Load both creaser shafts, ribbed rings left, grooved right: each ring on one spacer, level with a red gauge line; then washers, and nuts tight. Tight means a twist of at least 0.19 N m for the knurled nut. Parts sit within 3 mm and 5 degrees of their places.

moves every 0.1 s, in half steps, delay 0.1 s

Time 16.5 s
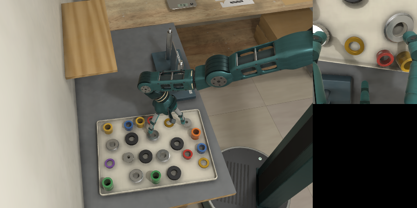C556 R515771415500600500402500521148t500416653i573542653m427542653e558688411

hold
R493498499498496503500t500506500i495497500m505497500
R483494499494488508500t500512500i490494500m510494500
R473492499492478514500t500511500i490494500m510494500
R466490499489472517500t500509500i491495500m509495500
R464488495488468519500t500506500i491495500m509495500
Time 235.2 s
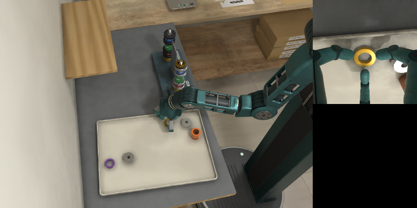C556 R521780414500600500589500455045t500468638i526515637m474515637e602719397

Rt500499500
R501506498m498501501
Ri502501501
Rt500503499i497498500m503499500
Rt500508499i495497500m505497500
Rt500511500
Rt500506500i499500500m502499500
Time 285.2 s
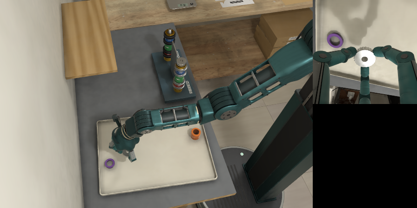C556 R478763373500600500600500495037t500473651i523513651m477514652e560697383

R525488582500520500500
R533482599500522500500
R538480605500524500500
R540478602501524498500
R538474601501526498500
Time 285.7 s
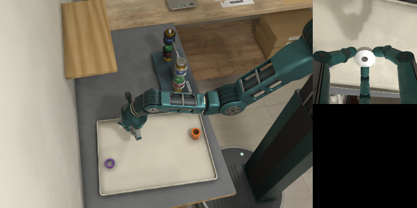C556 R486759397499600500597501476037t500473651i523513651m477513652e569704392

R537470599501526498500
R536470601501526498500
R536470601501526498500
R534466600500526500500
R533464601500528500500
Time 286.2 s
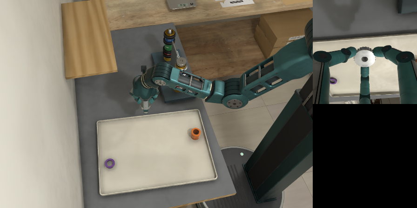C556 R497751426500600500587500451037t500473651i523513651m477513652e575708404

R530462599501528498500
R527460599501526498500
R526460601500526500500
R524460602500526500500
R524458602503526500500
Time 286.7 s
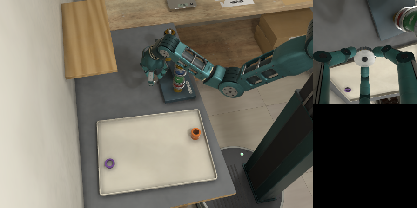C556 R504740453500600500572500431037t500473651i523513651m477513652e574705415

R524458600501524498500
R525456598500524500500
R527454599500524500500
R528452598502522501500
R529452596502522501500
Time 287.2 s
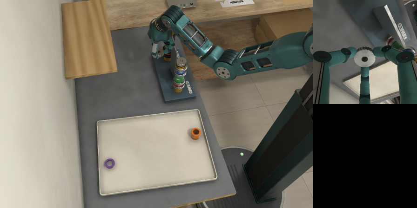C556 R511729480500600500555500416037t500473651i523513651m477513652e570696430

R533452594501522498500
R536454591501520498500
R536464584502518501500i493494497m508494497
R536476571502516501500i493494497m508494497
R527500546500512500500i493494497m508494497
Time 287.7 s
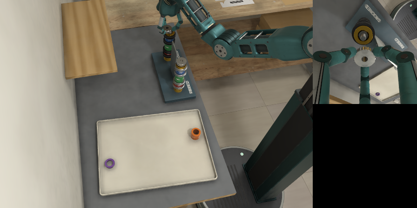C556 R521719504500600500539500408037t500473651i523513651m477513652e571686443

R514518524i493494497m508494497
R504516508501502498500i493494497m508494497
Ri493494497m508494497
R498500499i493494497m508494497
R500498500502500501500i493494497m508494497
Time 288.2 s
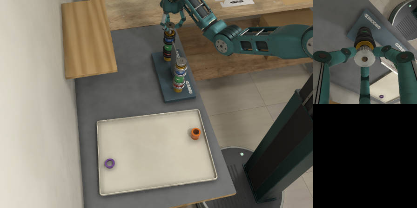C556 R523722507500600500536500407037t500473651i523513651m477513652e571685445

Ri493494497m508494497
Ri493494497m508494496
R501500498i493494497m508494496
R500502497i493494497m508494496
R500504497i493494497m507494497
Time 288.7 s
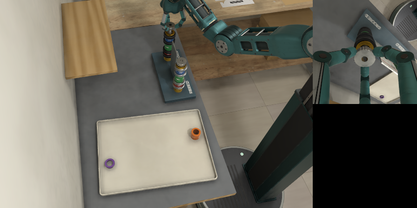C556 R523722507500600501536500407037t500473651i523513651m477513652e572686444

R500506497i493494497m507494497
R501508498i493494497m507494497
R501508498i493494497m507494497
R501506498i493494497m507494497
Ri493494497m507494497
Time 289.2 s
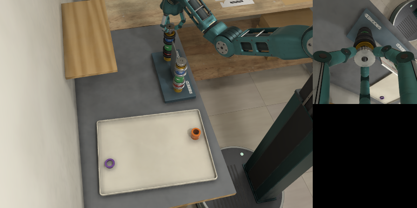C556 R523724506500600501536500407037t500473651i523513651m477513652e572687444

R500500500i493494497m507494497
Ri493494497m507493497
Ri493494497m507493497
Ri493494497m507493497
Ri494494497m507493497
R500500500i494494497m507493497
R500504500i494493497m507493497
R501506498500522500500i494493497m507493497
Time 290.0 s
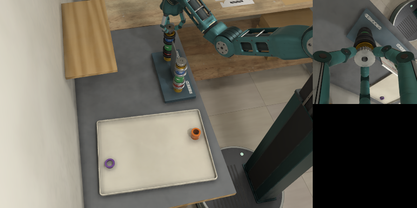C556 R523725507500600500536500407037t500473651i523513651m477513652e572687444

R501506498500558500500i494493497m507493497
R500502497500584500500i494493497m507493496
R500502497500594500500i494493497m507493496
R500500500500574500500i494493498m507493497
R500500500500536500500i494494497m507493497
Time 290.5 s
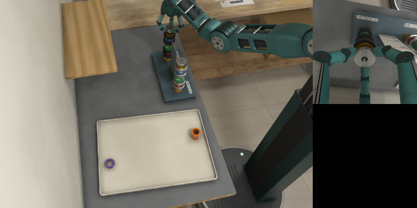C556 R523725507499600500472500404037t500473651i523513651m477513651e565679445

Ri494493497m507493497
Ri494493497m507493497
Ri494493497m507493497
R498504499t500503499i497497499m504496499
R498506499t500499500i499500500m501500500
R489508494i501500500m499501500
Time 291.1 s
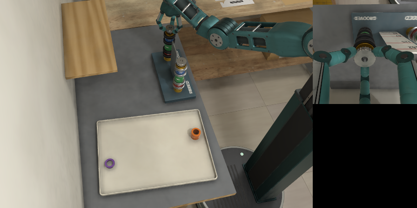C556 R523725507499600501468500405038t500472651i523513652m476514652e565678445

R471512485t500498500i501501500m498501500
R473510482
R498504486t500503499
R522502484t500506499
R533504477498500499500t500508498
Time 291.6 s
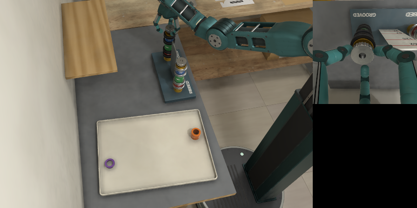C556 R521727505499600501468501405045t500465653i525514652m475515652e564680443

R533502480t500509498
R526500492t500511497
R511500511t500510497
R498500526
R492500537m504497499
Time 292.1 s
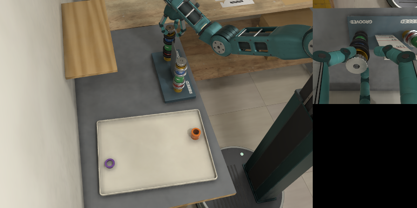C556 R526727504500600500468500405043t500473651i525514652m470517653e567682443

R494498544m507496498
R495500539t500501500m508495498
R489500527t500497501m509495497
R485498506t500496501m509495497
R479496484t500496501m507496498
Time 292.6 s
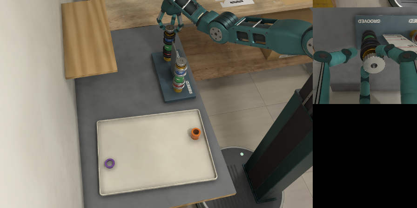C556 R524727511500600500468500405042t500474651i529517653m475514651e564673448

R471498475i494497498
R462498473i493496498m503498499
R464498475i490494497
R480498477i489494496m497502501
R502500481i489494496m496502501
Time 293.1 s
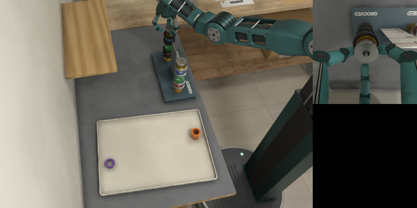C556 R517727505500600501468501405040t500469652i525515652m479512650e561673445

R527502488i493496497m496502501
R538502487t500505499
R546502480t500507498i497498499
R543502480t500505498i500500501m501499500
R532502492t500509498i499499501m506497499
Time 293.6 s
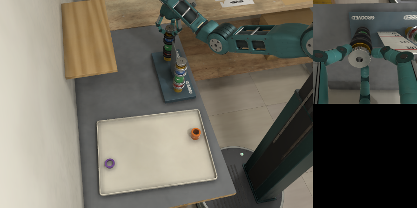C556 R525727503499600501468501405041t500465652i520511649m475514651e567684442

R513500510t500510497i495497499m510494497
R496502528i495497498m511494496
R492502539t500502500i499500500m508495498
R495500552t500499500i504502501m506497498
R493500555t500499500i505503502m506497498
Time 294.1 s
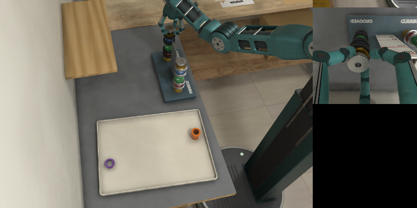C556 R525727507499600500469500405039t500472651i518511650m471517653e566678446

R489504540t500497501i509505503m502499499
R486500515i505503501m503498499
R479496484i501501500
R472498471
R464500472i497498499m499500500
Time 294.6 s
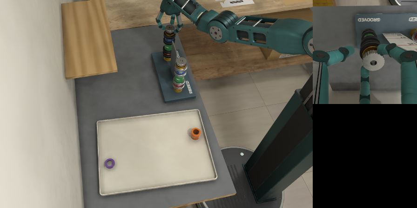C556 R522727510500600500467500405049t500469652i532518653m474515652e564673448

R469500478i495497499
R486500482i494497499
R508500483
R529500489i499499500
R540500488t500502500
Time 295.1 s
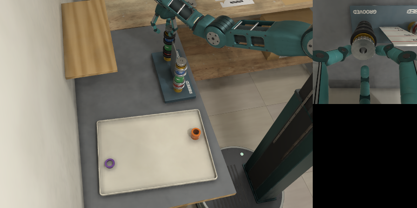C556 R519727505499600501468501405048t500465653i527515652m473516652e563677444

R542502479t500505499
R533502480t500506499
R524502496t500508499
R512500514
R496500528t500505499
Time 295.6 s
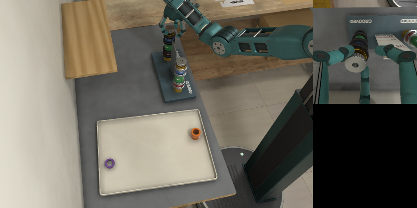C556 R526727503500600500468500405046t500471653i527515652m471517652e567684442

R492500537t500499500
R497500543m503498500
R499500537t500497500m505497499
R490498525m506496499
R482498504m506496499
